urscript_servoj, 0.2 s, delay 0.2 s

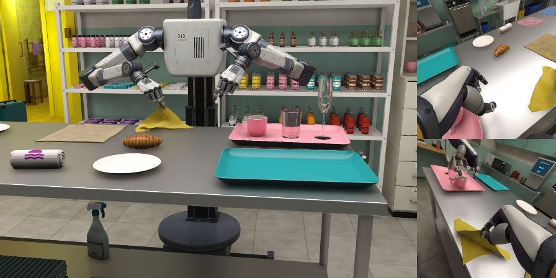R joints 25 54 -45 134 51 -48 30, 405 -74 996, -1 40 -92, 77 59 24, 0, tips 15 39 125, 18 50 125, 6 45 62, -10 43 56, -22 42 51. L joints 30 60 -30 128 63 -66 49, 471 176 1052, -7 -42 -91, -98 18 0, 32, tips 15 -15 124, 15 -79 125, 6 -43 75, -10 -40 66, -21 -39 59. Torso joints 771. Base. Camera 2134 417 1288, -96 -16 -24, -17 99 -1
servoj([0.4412, 0.9467, -0.7832, 2.3379, 0.8908, -0.8455, 0.5293]) # right
rq_move(255) # right
set_thumb([0.015, 0.039, 0.125]) # right
set_index([0.018, 0.050, 0.125]) # right
set_middle([0.006, 0.045, 0.062]) # right
set_ring([-0.010, 0.043, 0.056]) # right
set_little([-0.022, 0.042, 0.051]) # right
servoj([0.5288, 1.0399, -0.5216, 2.2379, 1.0971, -1.1464, 0.8623]) # left
rq_move(170) # left
set_thumb([0.015, -0.015, 0.124]) # left
set_index([0.015, -0.079, 0.125]) # left
set_middle([0.006, -0.043, 0.075]) # left
set_ring([-0.010, -0.040, 0.066]) # left
set_little([-0.021, -0.039, 0.059]) # left
set_torso([0.771])
set_base([0.000, 0.000, 0.0000])

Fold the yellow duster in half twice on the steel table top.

servoj([0.7295, 0.7388, -0.8635, 2.1036, 1.1291, -1.2134, 0.5567]) # right
set_thumb([0.016, 0.057, 0.119]) # right
set_index([0.020, 0.033, 0.118]) # right
set_middle([0.006, 0.044, 0.063]) # right
servoj([0.5275, 1.0408, -0.5206, 2.2381, 1.0983, -1.1445, 0.8619]) # left
rq_move(171) # left
set_thumb([0.015, -0.014, 0.124]) # left
set_index([0.014, -0.079, 0.125]) # left
set_base([0.000, 0.000, 0.0001])
